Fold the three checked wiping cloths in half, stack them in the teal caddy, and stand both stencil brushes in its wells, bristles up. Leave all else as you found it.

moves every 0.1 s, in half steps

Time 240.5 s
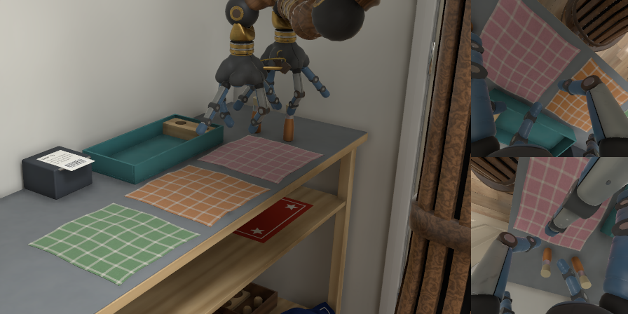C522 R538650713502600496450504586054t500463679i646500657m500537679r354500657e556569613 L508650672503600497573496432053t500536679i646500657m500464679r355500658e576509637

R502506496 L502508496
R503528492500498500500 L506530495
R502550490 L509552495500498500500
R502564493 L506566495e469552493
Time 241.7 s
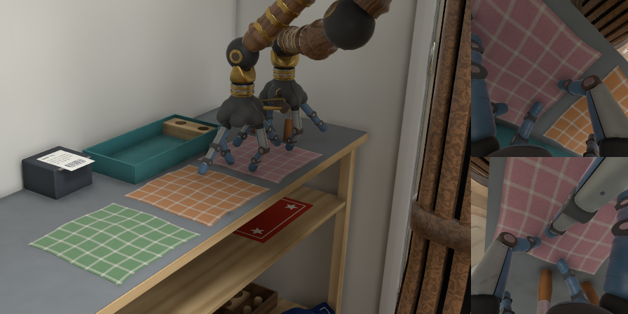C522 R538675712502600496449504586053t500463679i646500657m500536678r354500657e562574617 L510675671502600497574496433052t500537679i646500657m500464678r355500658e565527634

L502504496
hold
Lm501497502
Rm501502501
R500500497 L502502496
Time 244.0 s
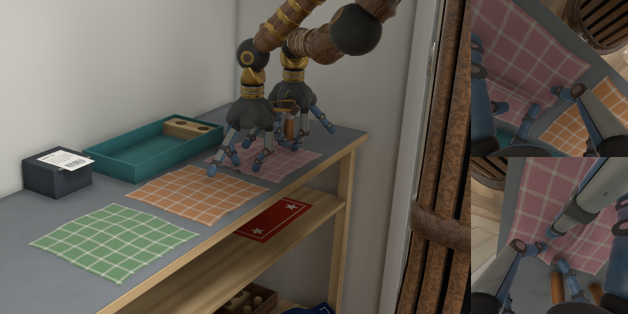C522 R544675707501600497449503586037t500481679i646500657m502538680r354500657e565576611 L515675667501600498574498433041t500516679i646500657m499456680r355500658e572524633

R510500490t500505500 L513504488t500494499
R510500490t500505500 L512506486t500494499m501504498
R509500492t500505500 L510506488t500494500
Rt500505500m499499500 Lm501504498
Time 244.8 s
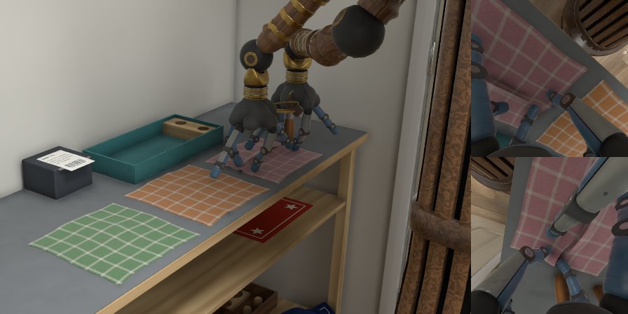C522 R546675706501600497449504586024t500493679i646500657m501537679r354500657e566576610 L517675666501600498574498433031t500503679i646500658m500452679r355500658e573524633

Rt500507499m499495498 Lt500499501i501500500m500501500r499500499
Rt500514490i495500504m499477491r504500503 L502500496t500494499i499500501m500508498r499500499
Rt500524480i492500506m499462480r507500506 Lt500485493i496500504m500518492r500500499
Rt500525477i492500506m499460474r508500506 Lt500471479i492500506m500536480r505500504
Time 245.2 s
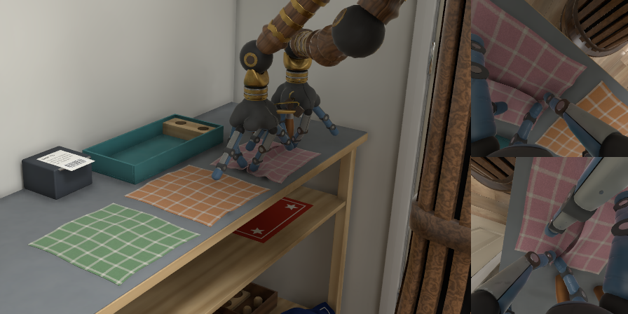C522 R546675706501600496449504586000t500505674i642500661m500524674r357500660e566577610 L518676666502600497574496433006t500493675i644500660m500467675r358500661e573524633

Rt500522483i492500506m500467479r508500506 Lt500476481m500533480r508500506
Ri492500506r508500506 Li491500507m500529483r506500505
Ri492500505r508500505 Lt500485488i496500503r504500503
Rt500523483i492500505m499467478r508500505 Li498500501r502500501
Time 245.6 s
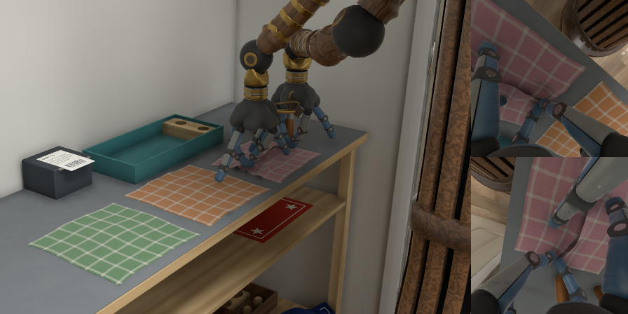C522 R546675706502600496449504586000t500505674i632500668m501524675r367500668e566576610 L518675666502600497574496433000t500485670i631500670m499474672r369500669e573524633

Rt500524483i492500505r508500505 Li499500501
Ri493500504r508500505 Lt500483487
R500496497t500524483i493500504m499465477r509500505 L500498497t500483486i502500499r504500502
R500482497t500524482i493500504r509500504 L500484497m501528483r505500503
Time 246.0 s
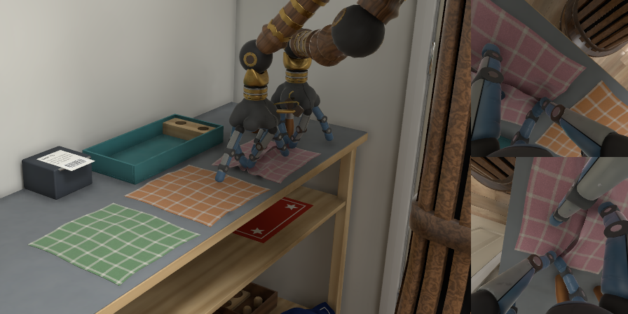C522 R546675706502600496449504586000t500507675i624500673m501525676r377500673e566576610 L518675666503600497574496433000t500486671i628500672m499473673r371500671e573524633

R500468497i494500503m499464476r507500503 L500468497r506500503
R502456496t500525482i494500503r505500502 L501456499r505500503
R503448497e485486495 L503450497r504500502
R500446497 L501446499t500515509i517500486m501491506r477500484
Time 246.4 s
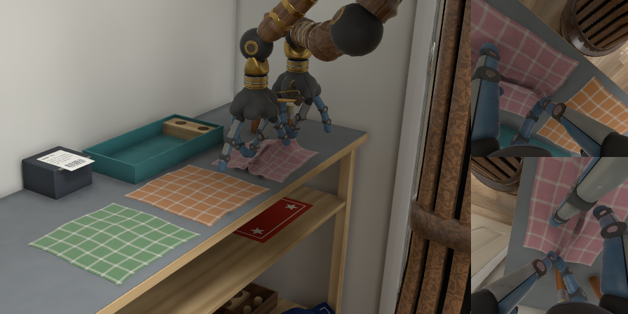C522 R546666706501600496449504586000t500508675i617500676m501527676r384500676e564575607 L518667666503600497574496433000t500486671i629500671m499474673r378500675e576517635

R499452499t500524481m499462474 L500452497m501494506
R500472497 L500472497t500517507m500495505
Lt500510502i506500495m500500502
Lm500504501
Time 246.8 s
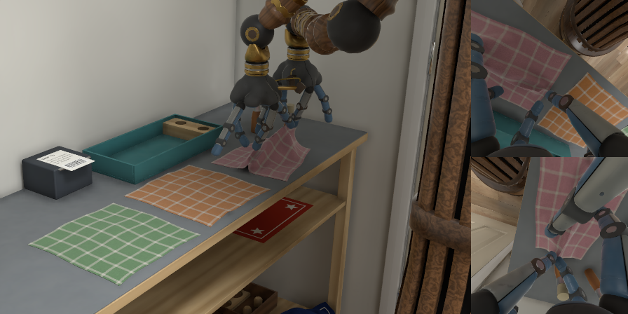C522 R546660706501600496449504586000t500507675i616500677m501526676r384500677e563573606 L518660666503600497574496433015t500503679i646500658m500468679r355500658e579513635

Rt500524481 Lm500505500
L500498497m500505500
Lm500506500
Lm500505500
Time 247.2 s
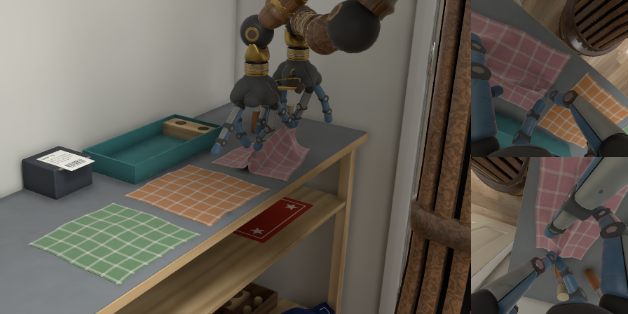C522 R546660706502600496449504586000t500507675i616500677m500526676r384500677e563573607 L518660666503600497574496433013t500506679i646500657m500473679r354500658e579513635

Lm500506500
Lm500506500
Lm500506500
Lm500506500
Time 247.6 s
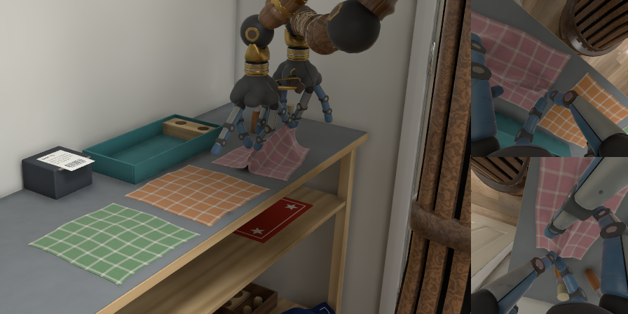C522 R546660706502600496449504586000t500507675i616500677m500526676r384500677e563573607 L518660666503600497574496433005t500506679i646500657m500481679r354500658e579513635

Lm500506500
Lm500506500
Lm500507499
Lm500507499
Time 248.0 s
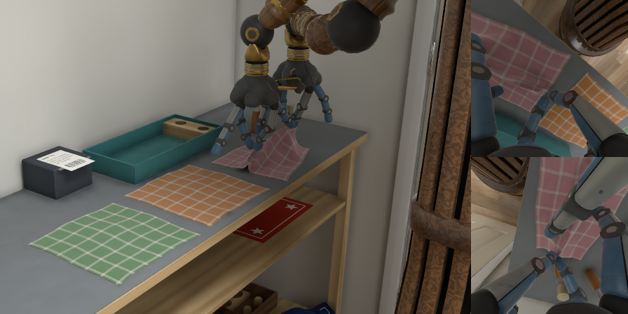C522 R546660706502600496449504586000t500507675i616500677m500526676r384500677e563573607 L518660666503600497574496433000t500506679i646500657m500487680r354500658e579513635

Lm500507499
Lt500490494i498500501m500516491r502500502e486494505
Lt500491494i491500508m500514491r507500506e471482513
Lt500497498i493500506m500504497e467478514
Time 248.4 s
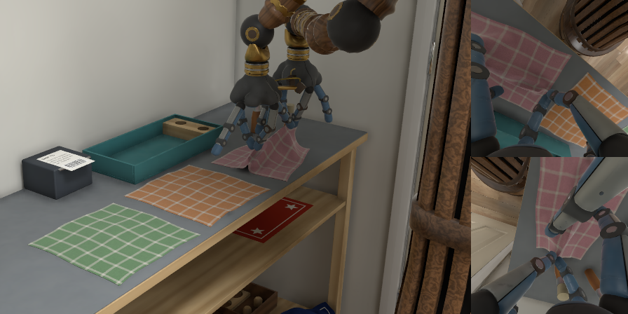C522 R546660706502600496449504586000t500507675i616500677m500526676r384500677e563573607 L518660666503600497574496433000t500506679i643500660m500491679r356500660e576510637

L499500501t500499499i494500505m500502498r506500505e466480513
L498498513t500508500i499500500m500494499r501500500e464486511
L498504521t500518502i505500496m500483500r495500496e474504505
L499518520501500499500t500525500i511500491m500477500r493500494
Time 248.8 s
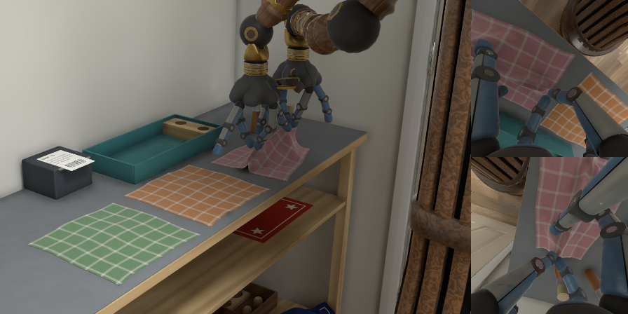C522 R546660706502600496449504586000t500507675i616500677m500526676r384500677e563573607 L517661668503600497574496433001t500510679i635500667m500489678r362500664e570507639

L498534510t500520500i509500492r494500495
L499540501i505500496
L501534499t500503500i504500496r497500497
L500518497m500499500r497500497
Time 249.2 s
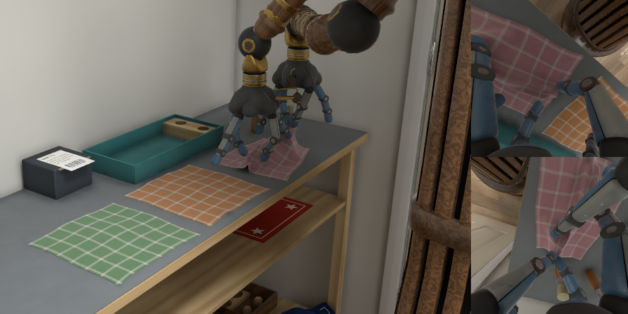C522 R546660706502600496449504586000t500507675i616500677m500526676r384500677e563573607 L517669670503600497574496433046t500533679i642500661m500467679r356500660e568515637

hold
Li505500496r497500497
hold
Li503500497
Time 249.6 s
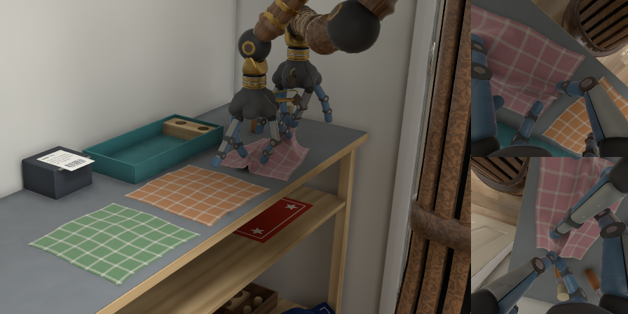C522 R546660706502600496449504586000t500507675i616500677m500526676r384500677e563573607 L517670671503600497574496433046t500533679i646500658m500467679r357500660e568516637

hold
hold
hold
hold
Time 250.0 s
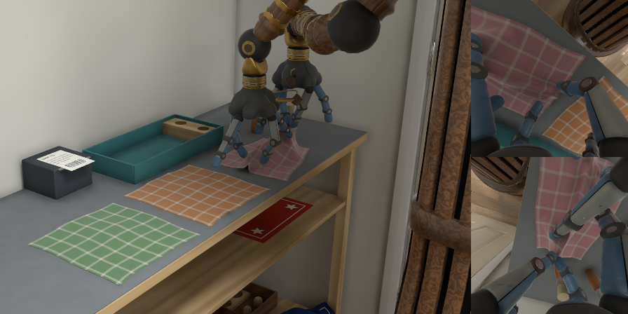C522 R546660706502600496449504586000t500507675i616500677m500526676r384500677e563573607 L517670671503600497574496433046t500533679i646500657m500467679r357500660e568516637

hold
Re524518508
Re548534510
Re555536515
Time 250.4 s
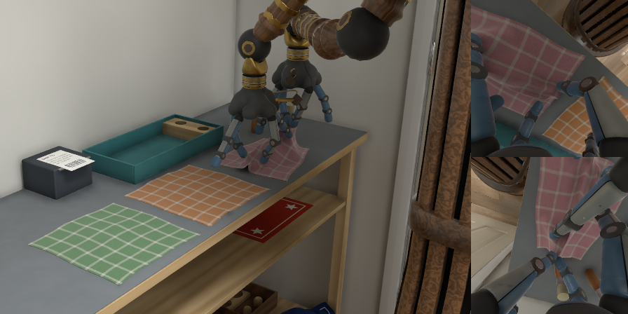C522 R546660706502600496449504586000t500507675i616500677m500526676r384500677e568577607 L517670670503600497574496433046t500533679i646500657m500467679r357500660e568516637

Re555534518
R500498497e554532520
Re554530523 L500500497
Re553528525
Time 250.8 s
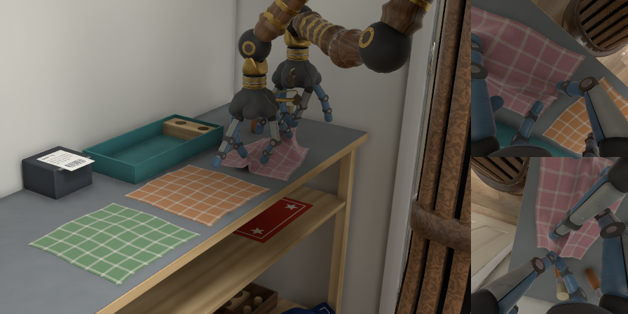C522 R546660706502600497449504586000t500507675i616500677m500526676r384500677e581584610 L517670671503600497574496433046t500533679i646500657m500467679r357500660e568516637

Re551526526
Re550522527
Re547518530
Re544516530
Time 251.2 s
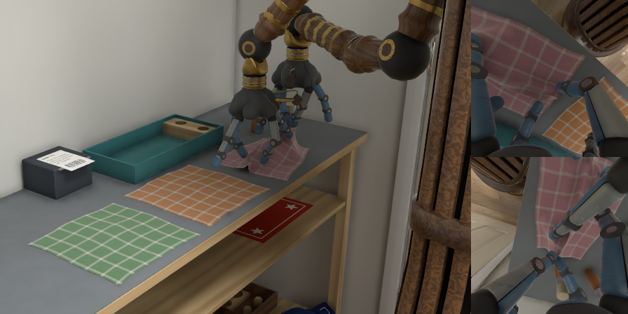C522 R546660706502600497449504586000t500507675i616500677m500526676r384500677e593590615 L517670671503600497574496433046t500533679i646500657m500467679r357500660e568516637

Re541514530
Re537512528
Re533508527
hold
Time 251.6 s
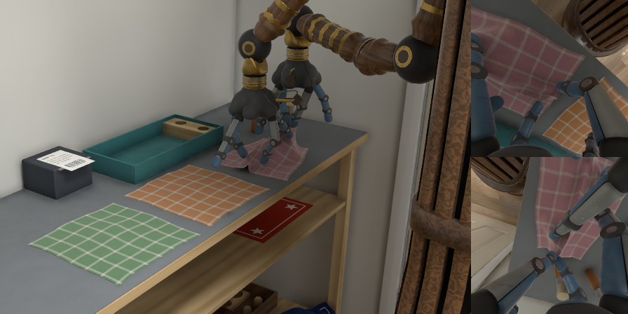C522 R546660706502600496449504586000t500507675i616500677m500526676r385500677e603593621 L517670671503600497574496433046t500533679i646500657m500467679r357500660e568516637

hold
hold
hold
L500512497e499524493
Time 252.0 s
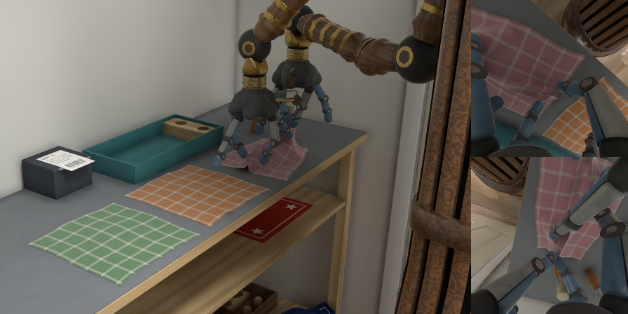C522 R546660706502600496449504586000t500507675i616500677m500526676r384500677e603593622 L517670671503600497574496433046t500533679i646500657m500467679r357500660e567516637

L500526497e506544483
L500526497e508546482
L500518497e503534486
L500510497
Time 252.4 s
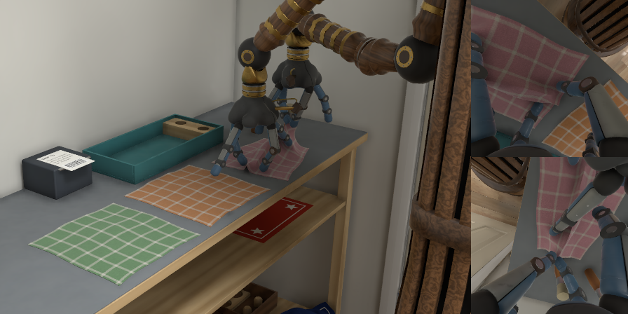C522 R546660706502600496449504586000t500507675i616500677m500526676r384500677e603593622 L517675670503600497574496433046t500533679i646500657m500467679r357500660e569524634

hold
hold
Lm500499501
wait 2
R503498494 L507500493t500494500m500503501r497500497
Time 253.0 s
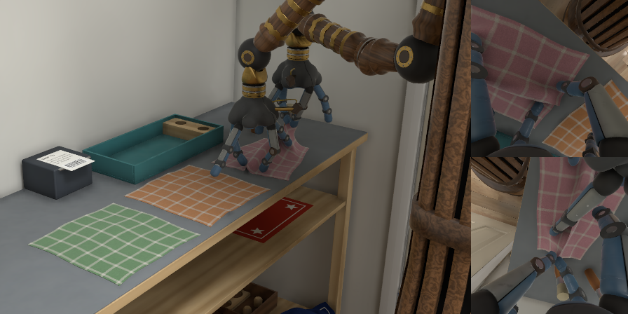C522 R546660706502600496449504586000t500507675i616500677m500526676r385500677e603593622 L517675671503600498574496433045t500532679i646500657m500468678r357500660e569524634

R505498493 L513500488m500504501e519512491
L516502485t500494500m501500500e524518488
R505498493 L516504485t500494500r497500497e519518488
L515504486t500494500m500500499e515516489
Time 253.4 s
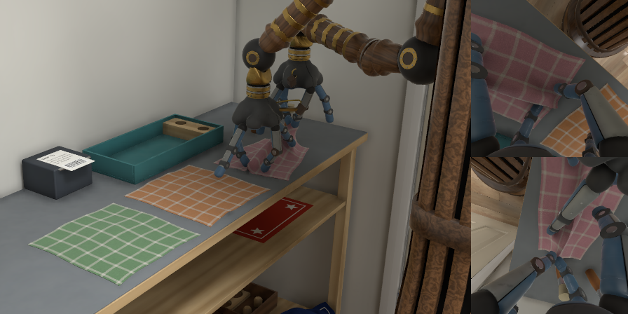C522 R547660705502600496449504586000t500507675i616500677m500526676r384500677e605593622 L520675669502600498574497433039t500524679i646500657m500465680r357500661e575526632

R503498494 L513502488t500494499e515516489
L512502489t500494499e512516489
R503498494 L510502490t500495500e509518489
L509502489t500496500m501502499e510518488
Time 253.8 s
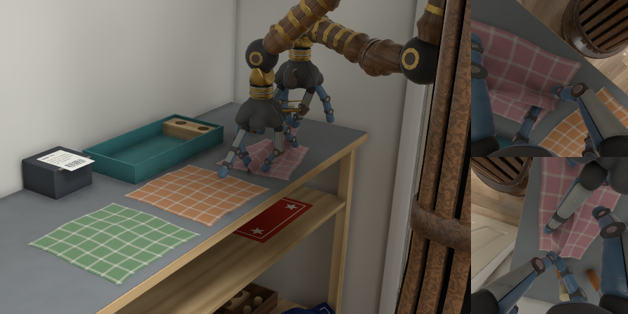C522 R547660705502600496449504586000t500507675i616500677m500526676r384500677e606593622 L521675668502600498574497433033t500517679i646500657m500464680r358500661e579528630

R504498496 L512502489t500496500e512518489
R504498496 L512502489t500495500e512518489
R503498494 L509502492t500495500m500501499e509516489
L507502493t500495500m500501500
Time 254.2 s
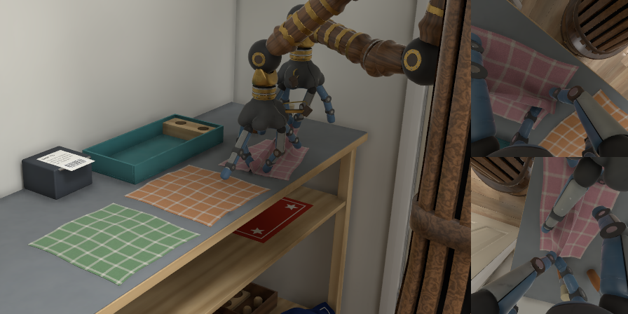C522 R548660705502600496449504586000t500507675i616500677m500526676r384500677e608594622 L523675666502600498574497433028t500512679i646500657m499464679r358500661e583531627

R502498496 Lt500495500
Lt500495500m501501500
Lt500495500
Lt500494501
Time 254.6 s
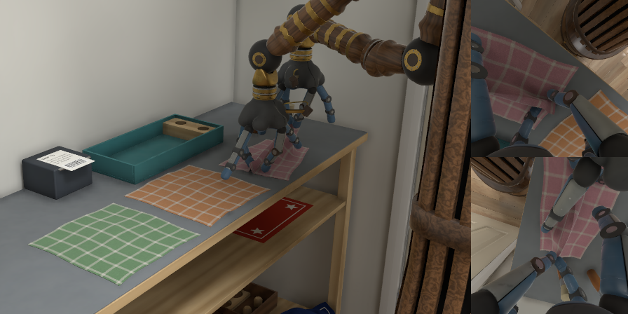C522 R548660705502600496449504586000t500507675i616500677m500526676r385500677e608594622 L523675666502600498574497433022t500506679i646500657m499464679r358500661e583531627

Lt500492498i499500501m501509497r497500497
Lt500483488i494500505m501527488r500500499
Lt500474478i493500506m500541476r503500503
Lt500477479i492500506m500537476r506500505
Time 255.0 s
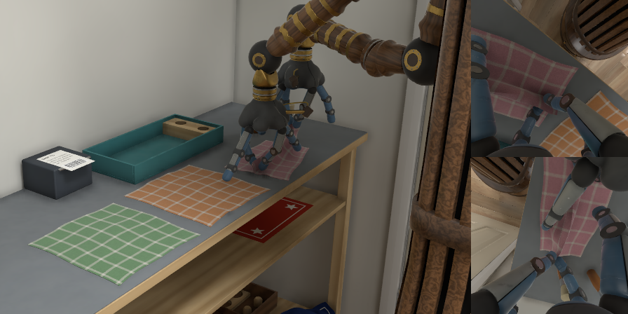C522 R548660705502600496449504586000t500507675i616500677m500526676r384500677e608594622 L524676666503600497574496433000t500496674i641500662m500477674r362500664e583531627

Lt500478482i492500506r506500505
Li492500506r507500505
Li492500505r506500504
Li492500505r504500503
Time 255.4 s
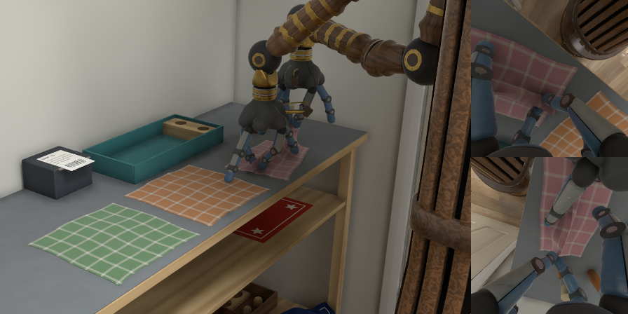C522 R548660705502600496449504586000t500507675i616500677m500526676r384500677e608594622 L524676666503600497574496433000t500496674i631500669m500477674r369500670e583531627

Li492500505r505500503
Li492500505
L500496497i491500505r501500501
L500484497i491500504r503500501e512506492
